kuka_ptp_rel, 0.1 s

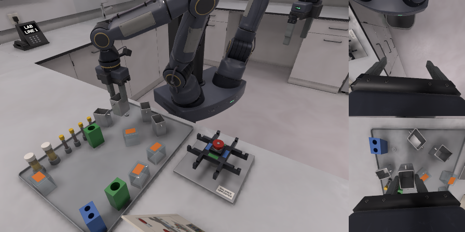R joints -28 29 -142 114 27 72 -56, 62 -487 1063, 0 1 -100, 89 45 0, 41. L joints -45 8 -13 85 -15 98 32, 355 125 1226, 0 0 -100, 0 100 0, 110. Torso joints 530. Base. Camera 706 -691 1471, -64 46 -62, 60 80 -2

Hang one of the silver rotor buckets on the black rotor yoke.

R: PTP_REL {A1 -1.44, A2 2.92, A3 -0.61, A4 -0.58, A5 0.91, A6 2.96, A7 1.72}
R: GRIP(34.5)
L: PTP_REL {A1 -0.04, A2 -0.04, A3 0.02, A4 0.03, A5 -0.01, A6 0.01, A7 0.06}
